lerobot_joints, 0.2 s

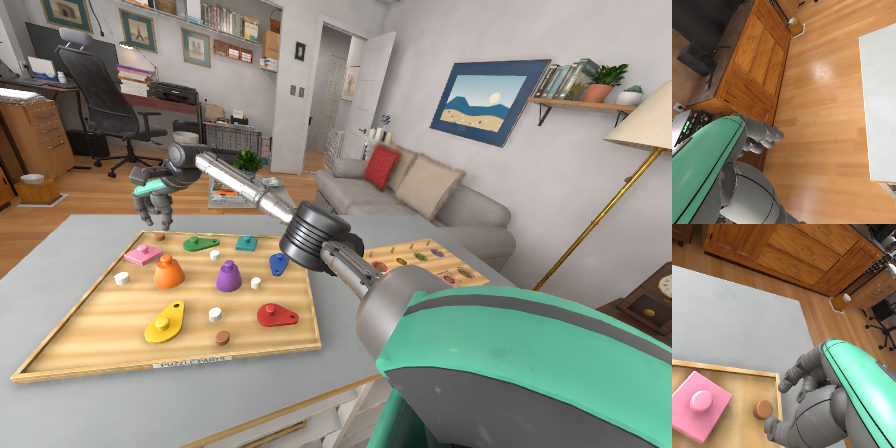R joints 93 29 -59 44 73 -62 -14, 773 -254 55, 0 0 -100, 92 38 0, 16, tips 14 25 124, 15 68 126, 6 43 74, -10 40 66, -21 39 59. L joints 126 55 -53 109 89 -116 51, 447 220 385, 0 0 -100, -100 0 0, 96, tips 15 12 123, 21 -106 124, 4 -106 125, -13 -107 122, -28 -104 102. Torso joints 150. Base. Head -55 20. Camera 179 -76 415, 43 -77 -47, -79 -57 21
{"right_j1.pos": 92.7, "right_j2.pos": 28.8, "right_j3.pos": -59.5, "right_j4.pos": 43.8, "right_j5.pos": 73.0, "right_j6.pos": -62.4, "right_j7.pos": -13.9, "right_grip.pos": 16, "right_thumb_x.pos": 14.5, "right_thumb_y.pos": 25.2, "right_thumb_z.pos": 124.5, "right_index_x.pos": 15.3, "right_index_y.pos": 68.4, "right_index_z.pos": 125.6, "right_middle_x.pos": 6.2, "right_middle_y.pos": 43.3, "right_middle_z.pos": 73.7, "right_ring_x.pos": -9.9, "right_ring_y.pos": 40.0, "right_ring_z.pos": 66.3, "right_little_x.pos": -21.1, "right_little_y.pos": 39.4, "right_little_z.pos": 59.5, "left_j1.pos": 126.4, "left_j2.pos": 54.8, "left_j3.pos": -53.2, "left_j4.pos": 108.8, "left_j5.pos": 89.0, "left_j6.pos": -115.5, "left_j7.pos": 50.9, "left_grip.pos": 100, "left_thumb_x.pos": 15.1, "left_thumb_y.pos": 12.0, "left_thumb_z.pos": 123.1, "left_index_x.pos": 21.1, "left_index_y.pos": -105.7, "left_index_z.pos": 124.2, "left_middle_x.pos": 4.0, "left_middle_y.pos": -106.2, "left_middle_z.pos": 125.3, "left_ring_x.pos": -12.5, "left_ring_y.pos": -106.9, "left_ring_z.pos": 121.5, "left_little_x.pos": -28.1, "left_little_y.pos": -104.4, "left_little_z.pos": 102.2, "t1.pos": 150.4, "forward.pos": 0.0, "left.pos": 0.0, "turn_left.pos": 0.0, "pan.pos": -55.2, "tilt.pos": 20.3}

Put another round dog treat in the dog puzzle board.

{"right_j1.pos": 90.9, "right_j2.pos": 28.5, "right_j3.pos": -59.2, "right_j4.pos": 43.3, "right_j5.pos": 72.8, "right_j6.pos": -60.5, "right_j7.pos": -14.6, "right_grip.pos": 16, "right_thumb_x.pos": 14.6, "right_thumb_y.pos": 25.2, "right_thumb_z.pos": 124.5, "right_index_x.pos": 15.2, "right_index_y.pos": 68.1, "right_index_z.pos": 125.6, "right_middle_x.pos": 6.1, "right_middle_y.pos": 43.4, "right_middle_z.pos": 73.9, "right_ring_x.pos": -9.9, "right_ring_y.pos": 39.9, "right_ring_z.pos": 65.9, "right_little_x.pos": -21.8, "right_little_y.pos": 39.5, "right_little_z.pos": 59.0, "left_j1.pos": 126.4, "left_j2.pos": 54.8, "left_j3.pos": -53.2, "left_j4.pos": 108.7, "left_j5.pos": 88.9, "left_j6.pos": -115.5, "left_j7.pos": 50.9, "left_grip.pos": 100, "left_thumb_x.pos": 15.1, "left_thumb_y.pos": 12.0, "left_thumb_z.pos": 123.1, "left_index_x.pos": 21.1, "left_index_y.pos": -105.7, "left_index_z.pos": 124.2, "left_middle_x.pos": 4.0, "left_middle_y.pos": -106.2, "left_middle_z.pos": 125.3, "left_ring_x.pos": -12.5, "left_ring_y.pos": -106.9, "left_ring_z.pos": 121.5, "left_little_x.pos": -28.1, "left_little_y.pos": -104.4, "left_little_z.pos": 102.2, "t1.pos": 150.4, "forward.pos": -0.1, "left.pos": 0.0, "turn_left.pos": 0.0, "pan.pos": -55.2, "tilt.pos": 20.3}
